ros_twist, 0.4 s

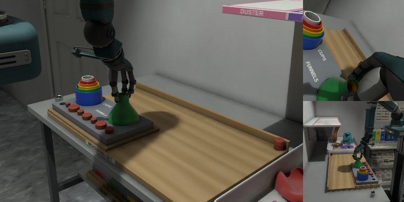R 475 177 129, 0 -1 -100, 93 37 0, 30, tips 15 22 125, 21 66 125, 4 69 125. Base. Camera -62 -587 477, 61 71 -37, 76 -65 1

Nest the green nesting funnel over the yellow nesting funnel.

twist: {linear: {x: 0.001, y: 0.005, z: -0.002}, angular: {x: 0.00, y: 0.00, z: 0.00}}
gripper: {position: 0.015}
thumb: {thumb_x: 0.001, thumb_y: -0.001, thumb_z: 0.003}
index: {index_x: 0.000, index_y: 0.000, index_z: 0.000}
middle: {middle_x: 0.000, middle_y: 0.000, middle_z: 0.000}
cmd_vel: {linear: {x: 0.000, y: 0.000}, angular: {z: 0.000}}
